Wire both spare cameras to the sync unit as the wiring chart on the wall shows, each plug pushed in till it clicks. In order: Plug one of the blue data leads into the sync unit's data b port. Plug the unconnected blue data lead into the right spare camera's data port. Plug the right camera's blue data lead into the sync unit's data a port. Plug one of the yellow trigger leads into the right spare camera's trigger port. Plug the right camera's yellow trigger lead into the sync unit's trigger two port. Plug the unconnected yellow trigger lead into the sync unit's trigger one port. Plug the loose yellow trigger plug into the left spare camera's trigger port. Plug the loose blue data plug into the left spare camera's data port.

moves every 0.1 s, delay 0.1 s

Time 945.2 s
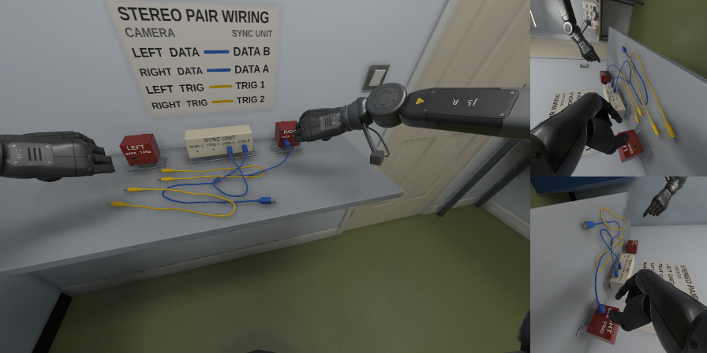C541 R535571370481568571403498475010t515529624i515564625m506543574r490540566l479539559e616526283 L414566325483570569403502475011t515471624i515435625m506456574r490460566l478461560e365558225

R558493499499500499500e527538481
R557492500498500498500e520533484
R556491500e515529487
R555492498e512523487
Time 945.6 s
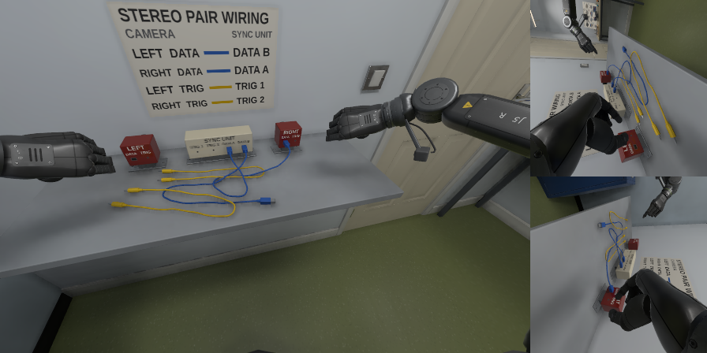C541 R558568370482569570403499475010t515529624i515564625m506543574r490540566l478539560e625540276 L414567325483570569403501475011t515471624i515435625m506456574r490460566l478461560e365558225

R548494497499500499500e508514490
R536495498e505507492
R521496499e502504498
R509497500e500501501
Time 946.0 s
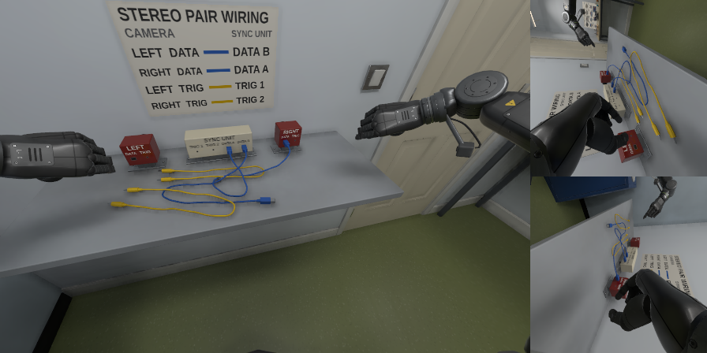C541 R576566370482570569403499475010t515529624i515564625m506543574r490540566l478539560e627545272 L414566325483570569403501475011t515471624i515435625m506456574r490460566l478461560e365558225

hold
hold
hold
R499499499500500500500
